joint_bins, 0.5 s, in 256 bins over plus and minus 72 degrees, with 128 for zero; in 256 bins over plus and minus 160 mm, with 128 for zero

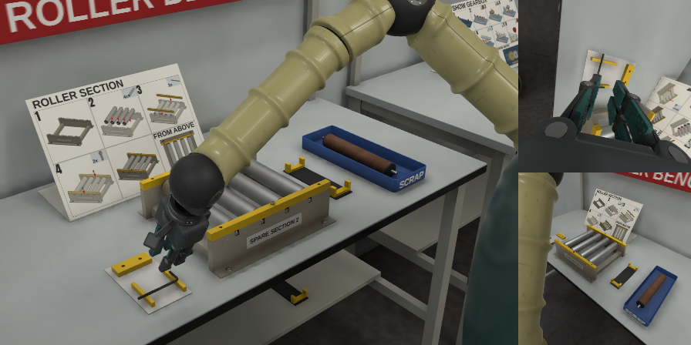R joints 135 -16 61 89 -70 -65 16, 650 342 124, 49 -11 -87, 85 -18 50, 24. Torso joints 505. Camera -59 959 783, 55 -69 -47, -78 -62 -1

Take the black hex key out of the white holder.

119 126 124 128 119 131 133 54 128
